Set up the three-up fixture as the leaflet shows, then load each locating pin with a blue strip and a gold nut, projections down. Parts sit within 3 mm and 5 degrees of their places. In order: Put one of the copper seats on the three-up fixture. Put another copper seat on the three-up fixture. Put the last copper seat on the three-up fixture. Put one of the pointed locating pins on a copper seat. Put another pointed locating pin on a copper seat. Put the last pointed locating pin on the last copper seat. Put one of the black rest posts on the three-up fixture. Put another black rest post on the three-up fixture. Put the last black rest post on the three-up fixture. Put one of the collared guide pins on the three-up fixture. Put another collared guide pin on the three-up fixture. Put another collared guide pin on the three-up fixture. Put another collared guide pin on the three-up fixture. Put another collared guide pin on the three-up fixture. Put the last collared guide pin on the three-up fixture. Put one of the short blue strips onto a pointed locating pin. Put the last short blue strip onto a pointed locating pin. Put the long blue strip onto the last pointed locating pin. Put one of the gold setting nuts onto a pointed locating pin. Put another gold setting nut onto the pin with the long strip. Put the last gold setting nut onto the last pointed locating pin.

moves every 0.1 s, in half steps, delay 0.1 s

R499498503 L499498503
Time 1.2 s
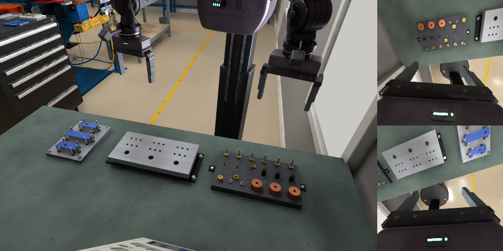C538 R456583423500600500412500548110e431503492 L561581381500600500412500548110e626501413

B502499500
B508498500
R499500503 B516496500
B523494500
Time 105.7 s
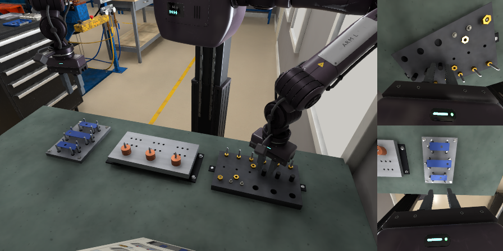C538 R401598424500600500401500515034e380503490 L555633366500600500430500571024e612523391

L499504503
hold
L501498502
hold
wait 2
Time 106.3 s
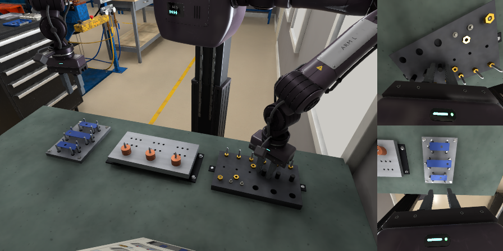C538 R401598424500600500401500515034e380503490 L555634366500600500430500571024e612523391

hold
hold
hold
L499498503
hold
hold
hold
hold
L499498503500500500476
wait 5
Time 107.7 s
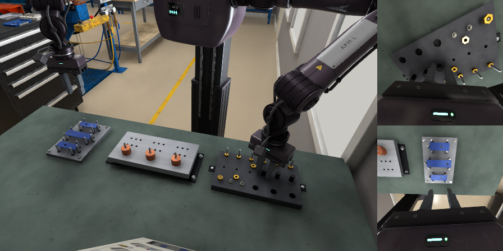C538 R401598424500600500401500515034e380503490 L555634366500600500430500571014e612523390

hold
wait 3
L499494503
L499490503
L500484504
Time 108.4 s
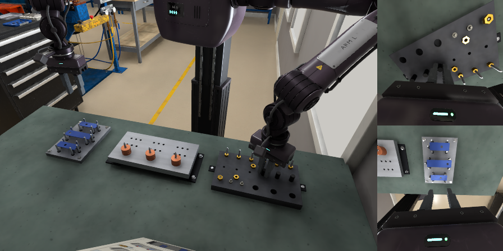C538 R401598424500600500401500515034e380503490 L555634366500600500430500571012e612523391

L498482505
L498480505
L500478504
L500472500
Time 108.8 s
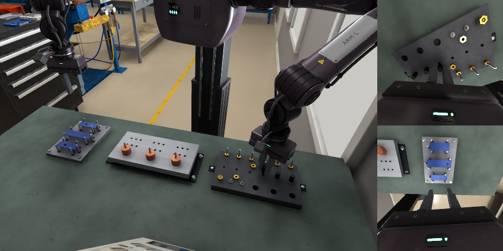C538 R401598424500600500401500515034e380503490 L555630367500600500430500571012e613522392

L498468501
L493462504
L487458504
L479464506
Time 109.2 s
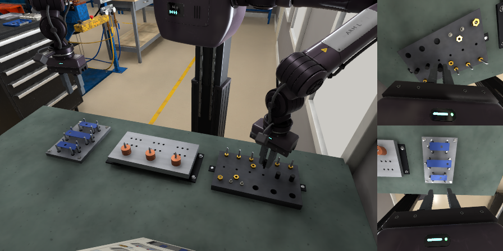C538 R401598424500600500401500515034e380503490 L554623367500600500430500571012e615522394

L471470508
L461478511
L453488513
L444496517
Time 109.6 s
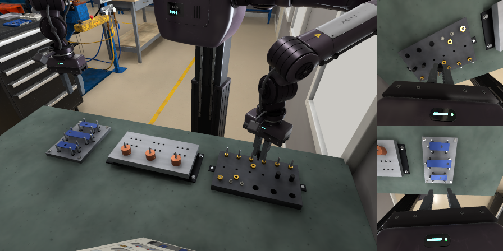C538 R401598424500600500401500515034e380503490 L548616368500600500430500571012e612521391

L437498521
L428498523e440496438
L423498521
L419496521
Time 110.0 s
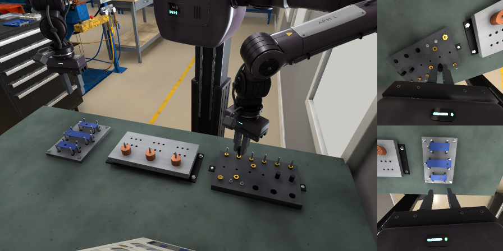C538 R401598424500600500401500515034e380504490 L533616372500600500430500571012e601521379

L413498523
L412500524e402498448
L411500527
L412500524
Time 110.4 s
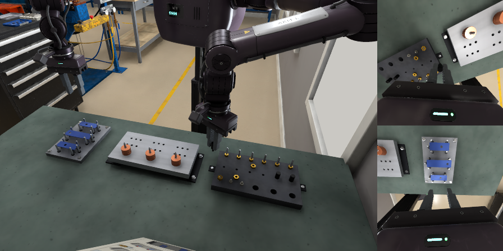C538 R401598424500600500401500515034e380504491 L514616377501600500430500571012e582521367

L413502523
L414500525
L414498525
L413498523e407502498
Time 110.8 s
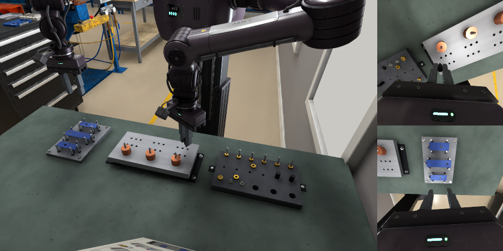C538 R401598424500600500401500515034e380504491 L494616382501600500430500571012e559523362

L413498523e402490505
L418498523e404482510
L424500523
L431496519
